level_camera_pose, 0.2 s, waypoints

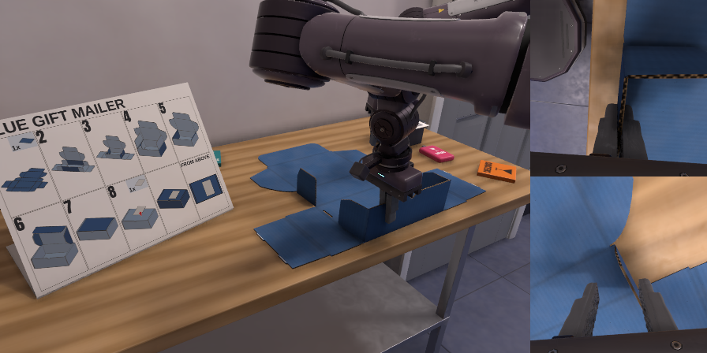R 301 394 966, -6 99 9, 99 5 15, 40. L 252 449 700, 12 99 8, -51 -1 86, 2. Base. Camera 498, 0 46 89, 100 -1 0
R575598491494599509599505515040 L563612425512599508449499586002 B500500500

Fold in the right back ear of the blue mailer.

R577599494495600508592501540040 L563613425512599508449500586000
